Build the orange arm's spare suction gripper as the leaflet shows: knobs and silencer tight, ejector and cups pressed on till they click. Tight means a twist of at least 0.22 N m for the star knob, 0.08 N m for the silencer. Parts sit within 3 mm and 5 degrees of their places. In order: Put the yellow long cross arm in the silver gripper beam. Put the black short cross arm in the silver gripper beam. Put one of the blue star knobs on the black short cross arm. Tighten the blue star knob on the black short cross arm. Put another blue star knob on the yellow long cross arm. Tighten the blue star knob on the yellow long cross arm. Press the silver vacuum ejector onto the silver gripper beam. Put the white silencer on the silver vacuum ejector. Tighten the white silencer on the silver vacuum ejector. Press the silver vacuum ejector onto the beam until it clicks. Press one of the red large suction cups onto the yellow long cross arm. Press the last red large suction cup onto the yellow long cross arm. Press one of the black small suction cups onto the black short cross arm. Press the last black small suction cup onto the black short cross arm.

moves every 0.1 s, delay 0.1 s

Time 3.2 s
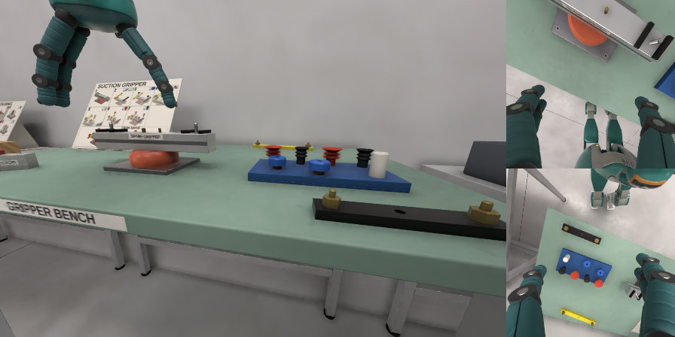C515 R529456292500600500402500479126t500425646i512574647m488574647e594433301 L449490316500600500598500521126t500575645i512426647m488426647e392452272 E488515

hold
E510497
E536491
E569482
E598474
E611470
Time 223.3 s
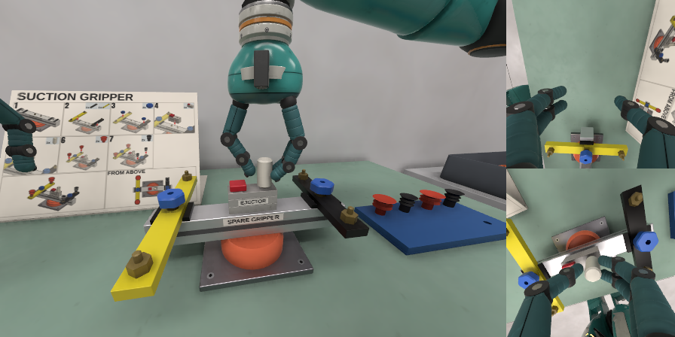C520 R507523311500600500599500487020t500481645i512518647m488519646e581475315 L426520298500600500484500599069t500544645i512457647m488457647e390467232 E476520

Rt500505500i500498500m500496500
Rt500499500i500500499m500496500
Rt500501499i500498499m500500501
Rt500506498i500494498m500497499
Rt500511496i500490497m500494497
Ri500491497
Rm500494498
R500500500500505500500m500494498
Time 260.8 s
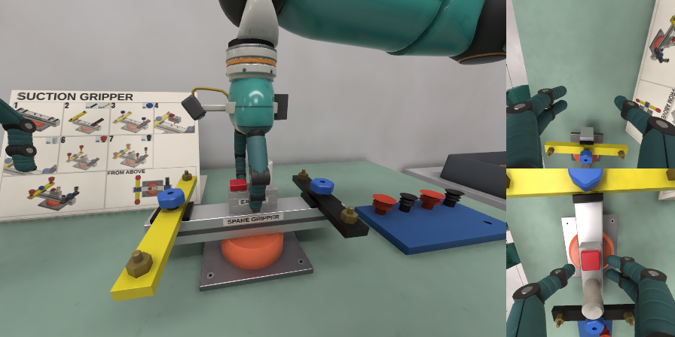C520 R503532310500600500483500599045t500468645i512531646m488530647e577478316 L426520298500600500484500599069t500544645i512457647m488457647e390467233 E476520

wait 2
Rt500503500i500496500m500496500
Rt500504500m500495500
Ri500495500m500495500
Rt500504500i500496500m500495500
Rt500504500i500496500m500495500
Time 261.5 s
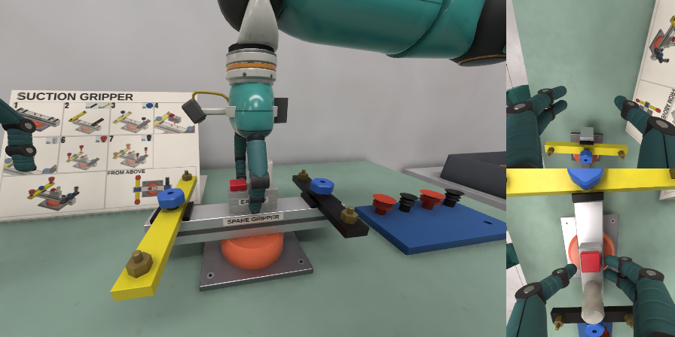C520 R503533310500600500483500599037t500472645i512527646m488526647e577478316 L426520298500600500484500599069t500544645i512457647m488457647e390467233 E476520

Rt500504500i500496500m500495500
Rt500504500i500496500m500495500
Rt500504501i500496501m500499500
Rt500504501i500496501
Rt500504500i500495500m500501500
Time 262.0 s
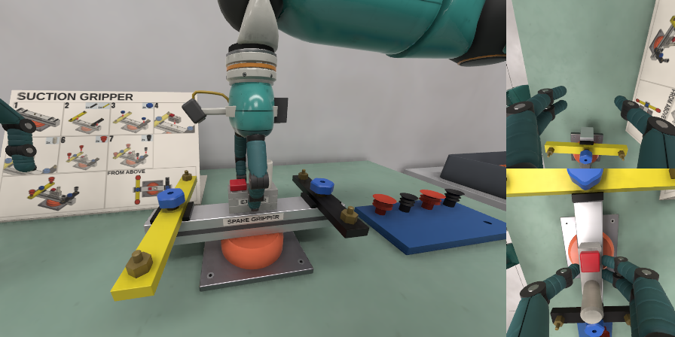C520 R503533310500600500483500599027t500478645i512522647m488522647e577478316 L426520298500600500484500599069t500544645i512457647m488457647e390467233 E476520

Rt500504499i500496499m500495499
Rt500513494i500488495m500488496
Rt500522490i500481492m500481493
Rt500524488i500479491m500480492
Rt500524489
Ri500480492
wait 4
R500501500
R500502500
R500503500
R500504500
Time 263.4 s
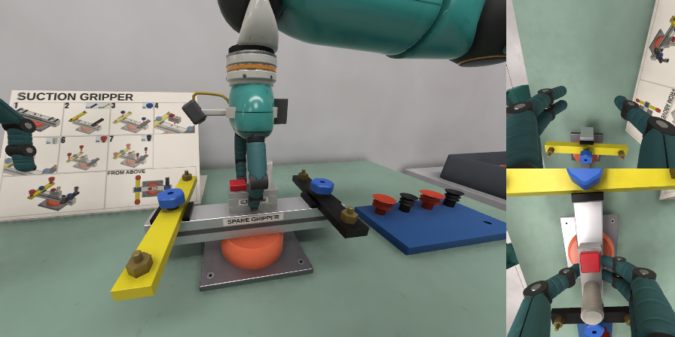C520 R503533310500600500483500599022t500481645i512520646m488520646e577478316 L426520298500600500484500599069t500544645i512457647m488457647e390467233 E476520

R500504500
R500504500
R500505499
R500506499
R500507499
hold
R500507499
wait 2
R500506499
R500504499
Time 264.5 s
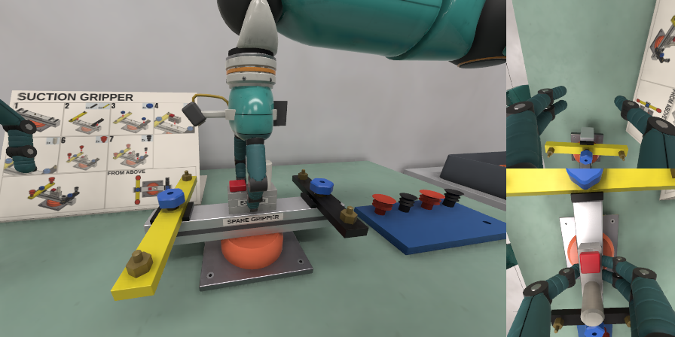C520 R503534310500600500483500599022t500481645i512520646m488520646e577479316 L426521298500600500484500599069t500544645i512457647m488457647e390468233 E476520

R500503499
R501502499
R501501500
R501500500
R500499500
R500498500
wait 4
R501498499
R501497499
hold
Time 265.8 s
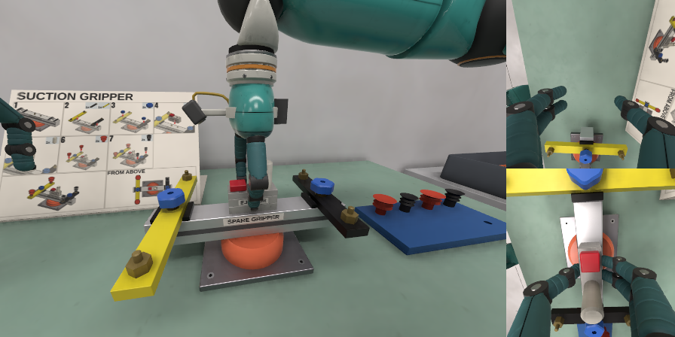C520 R503533310500600500483500599022t500481645i512520646m488520646e578478316 L426520298500600500484500599069t500544645i512457647m488457647e390467232 E476520

hold
Rt500512495i500489496m500490497
Rt500499500i500499500m500499500
Rt500498500i500501500m500501500
Rt500498500i500502500m500502500
Rt500497500i500503500m500503500
R500500500t500492500i500508499m500508499
Rt500491500i500509499m500509499
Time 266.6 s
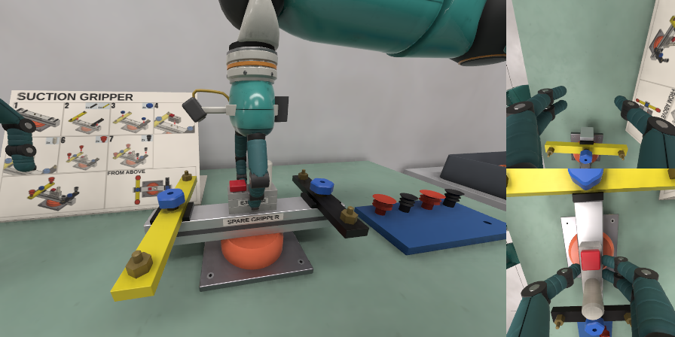C520 R503532310500600500483500599030t500477645i512524647m488524647e578478316 L426520298500600500484500599069t500544645i512457647m488457647e390467232 E476520

Ri500507500m500506500
Rt500496500i500503500
hold
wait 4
R500501500
hold
